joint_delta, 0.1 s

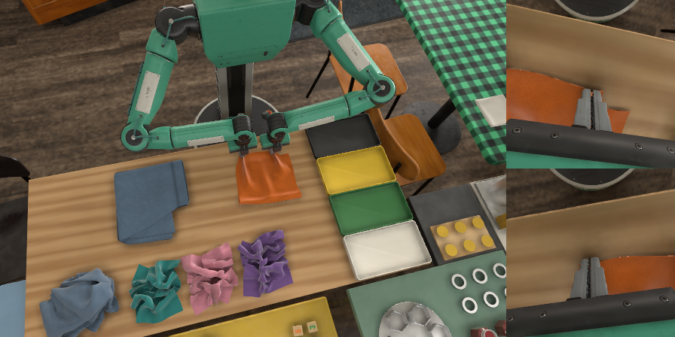R joints 56 33 -84 120 -121 93 -95, 415 -84 14, 1 0 -100, 0 100 0, 3. L joints 76 25 -104 114 -109 78 -87, 431 42 18, -1 1 -100, 0 100 1, 3. Torso joints 647. Base. Camera 1034 -239 1293, -39 13 -91, 25 97 3

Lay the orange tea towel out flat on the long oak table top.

R497501499494502496496501 L500500500500501501499501 B500500500
